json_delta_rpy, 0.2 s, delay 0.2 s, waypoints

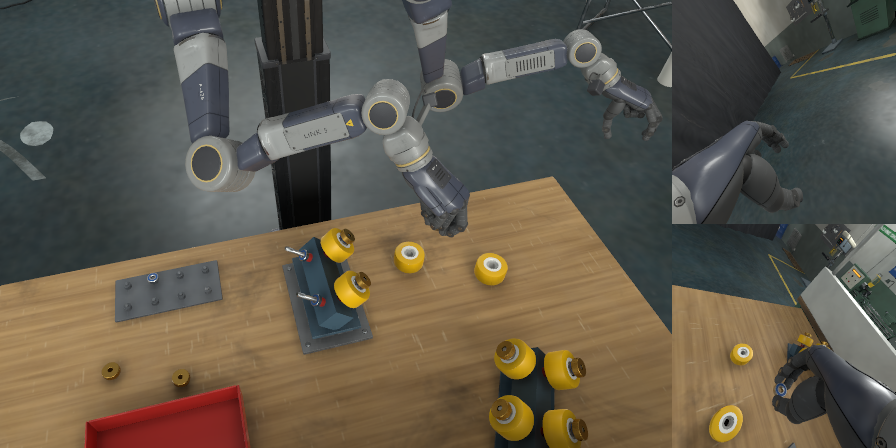R 478 135 175, 0 -1 -100, 75 66 -1, 14, tips 14 32 124, 24 61 126, 6 61 125, -10 43 56, -22 42 51. L 266 699 80, 19 16 -97, -49 -84 -23, 62, tips 15 -8 124, 24 -85 125, 6 -85 125, -10 -40 67, -21 -39 59. Base. Camera 1009 -188 870, -63 16 -76, 26 97 0

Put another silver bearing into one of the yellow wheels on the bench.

{"right": {"position": {"x": 5.8, "y": 42.5, "z": -19.8}, "rotation": {"roll": 0.4, "pitch": -0.1, "yaw": 1.5}, "grip": 0.01, "thumb": {"thumb_x": 1.7, "thumb_y": 12.4, "thumb_z": -3.7}, "index": {"index_x": -1.2, "index_y": -8.0, "index_z": -1.9}, "middle": {"middle_x": 0.4, "middle_y": -3.4, "middle_z": -1.4}, "ring": {"ring_x": -0.1, "ring_y": 0.3, "ring_z": -0.1}, "little": {"little_x": 0.5, "little_y": 0.0, "little_z": -0.1}}, "left": {"position": {"x": -0.1, "y": -0.4, "z": 0.3}, "thumb": {"thumb_x": 0.1, "thumb_y": -0.5, "thumb_z": 0.0}, "index": {"index_x": 0.0, "index_y": 0.6, "index_z": 0.0}, "middle": {"middle_x": 0.0, "middle_y": -0.2, "middle_z": 0.0}, "ring": {"ring_x": 0.0, "ring_y": -0.4, "ring_z": -0.4}, "little": {"little_x": 0.2, "little_y": 0.0, "little_z": 0.0}}, "base": {"forward": 0.0, "left": -0.3, "turn_left": 0.0}}
